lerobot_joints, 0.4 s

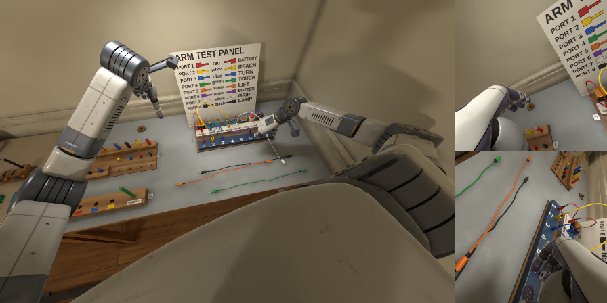R joints 9 67 -26 93 86 -53 -66, 460 -427 113, 10 -23 -97, 39 90 -17, 12, tips 18 28 106, 17 66 108, 6 44 74, -10 40 66, -21 39 59. L joints 64 7 -53 88 25 -99 53, 625 -13 356, 0 0 -100, -100 0 0, 96, tips 15 12 123, 21 -106 124, 4 -106 125, -13 -107 122, -28 -104 102. Torso joints 843. Base. Camera 111 -32 741, 48 -25 -84, -46 -89 0
{"right_j1.pos": 8.8, "right_j2.pos": 67.4, "right_j3.pos": -26.4, "right_j4.pos": 93.3, "right_j5.pos": 86.0, "right_j6.pos": -53.2, "right_j7.pos": -66.5, "right_grip.pos": 12, "right_thumb_x.pos": 17.6, "right_thumb_y.pos": 27.8, "right_thumb_z.pos": 106.5, "right_index_x.pos": 17.4, "right_index_y.pos": 65.5, "right_index_z.pos": 107.8, "right_middle_x.pos": 6.2, "right_middle_y.pos": 43.6, "right_middle_z.pos": 74.1, "right_ring_x.pos": -9.7, "right_ring_y.pos": 40.4, "right_ring_z.pos": 65.9, "right_little_x.pos": -21.2, "right_little_y.pos": 39.4, "right_little_z.pos": 59.3, "left_j1.pos": 63.7, "left_j2.pos": 6.9, "left_j3.pos": -52.7, "left_j4.pos": 88.0, "left_j5.pos": 25.3, "left_j6.pos": -99.0, "left_j7.pos": 52.6, "left_grip.pos": 100, "left_thumb_x.pos": 15.1, "left_thumb_y.pos": 12.0, "left_thumb_z.pos": 123.1, "left_index_x.pos": 21.1, "left_index_y.pos": -105.6, "left_index_z.pos": 124.2, "left_middle_x.pos": 4.0, "left_middle_y.pos": -106.2, "left_middle_z.pos": 125.3, "left_ring_x.pos": -12.5, "left_ring_y.pos": -106.9, "left_ring_z.pos": 121.5, "left_little_x.pos": -28.1, "left_little_y.pos": -104.4, "left_little_z.pos": 102.2, "t1.pos": 843.4, "forward.pos": 0.0, "left.pos": 0.0, "turn_left.pos": 0.0}

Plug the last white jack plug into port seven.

{"right_j1.pos": 19.9, "right_j2.pos": 59.0, "right_j3.pos": -29.9, "right_j4.pos": 62.5, "right_j5.pos": 101.1, "right_j6.pos": -82.1, "right_j7.pos": -82.6, "right_grip.pos": 12, "right_thumb_x.pos": 17.6, "right_thumb_y.pos": 27.7, "right_thumb_z.pos": 106.5, "right_index_x.pos": 17.1, "right_index_y.pos": 65.7, "right_index_z.pos": 107.6, "right_middle_x.pos": 6.1, "right_middle_y.pos": 43.9, "right_middle_z.pos": 74.2, "right_ring_x.pos": -9.7, "right_ring_y.pos": 40.3, "right_ring_z.pos": 65.5, "right_little_x.pos": -20.7, "right_little_y.pos": 39.6, "right_little_z.pos": 59.0, "left_j1.pos": 63.7, "left_j2.pos": 6.9, "left_j3.pos": -52.6, "left_j4.pos": 88.0, "left_j5.pos": 25.3, "left_j6.pos": -99.0, "left_j7.pos": 52.6, "left_grip.pos": 100, "left_thumb_x.pos": 15.0, "left_thumb_y.pos": 12.0, "left_thumb_z.pos": 123.1, "left_index_x.pos": 21.1, "left_index_y.pos": -105.6, "left_index_z.pos": 124.2, "left_middle_x.pos": 4.0, "left_middle_y.pos": -106.2, "left_middle_z.pos": 125.3, "left_ring_x.pos": -12.6, "left_ring_y.pos": -106.9, "left_ring_z.pos": 121.5, "left_little_x.pos": -28.1, "left_little_y.pos": -104.4, "left_little_z.pos": 102.2, "t1.pos": 843.4, "forward.pos": 0.0, "left.pos": 0.1, "turn_left.pos": 0.0}
